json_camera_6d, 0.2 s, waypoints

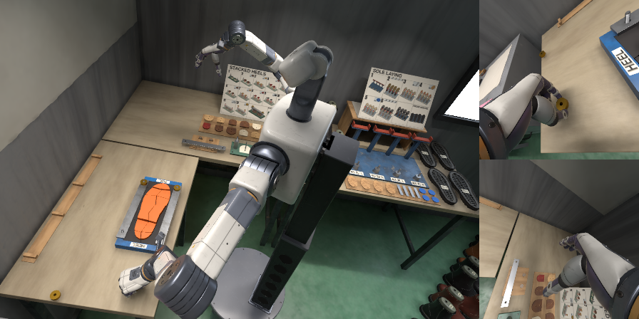R -141 -406 1329, -16 72 68, -89 -41 22, 96, tips 15 -12 123, 21 106 124, 4 106 125, -13 107 122, -28 104 102. L -359 433 1002, -16 72 68, 98 2 21, 14, tips 15 -26 124, 15 -66 125, 6 -43 67, -10 -40 60, -21 -39 54. Camera 1066, 16 -72 -68
{"right": {"position": [-0.141, -0.406, 1.329], "rotation": [-0.430, 0.567, -0.703, -0.888, -0.406, 0.215], "gripper": 0.096, "thumb": [0.015, -0.012, 0.123], "index": [0.021, 0.106, 0.124], "middle": [0.004, 0.106, 0.125], "ring": [-0.013, 0.107, 0.122], "little": [-0.028, 0.104, 0.102]}, "left": {"position": [-0.359, 0.433, 1.002], "rotation": [-0.139, -0.696, 0.704, 0.978, 0.017, 0.210], "gripper": 0.014, "thumb": [0.015, -0.026, 0.124], "index": [0.015, -0.066, 0.125], "middle": [0.006, -0.043, 0.067], "ring": [-0.010, -0.040, 0.060], "little": [-0.021, -0.039, 0.054]}}

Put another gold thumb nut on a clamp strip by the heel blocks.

{"right": {"position": [-0.141, -0.406, 1.329], "rotation": [-0.430, 0.567, -0.703, -0.888, -0.406, 0.215], "gripper": 0.096, "thumb": [0.015, -0.012, 0.123], "index": [0.021, 0.106, 0.124], "middle": [0.004, 0.106, 0.125], "ring": [-0.013, 0.107, 0.122], "little": [-0.028, 0.104, 0.102]}, "left": {"position": [-0.359, 0.433, 1.002], "rotation": [-0.139, -0.696, 0.704, 0.978, 0.017, 0.210], "gripper": 0.000, "thumb": [0.016, -0.037, 0.121], "index": [0.017, -0.056, 0.122], "middle": [0.006, -0.043, 0.063], "ring": [-0.010, -0.041, 0.057], "little": [-0.021, -0.040, 0.052]}}
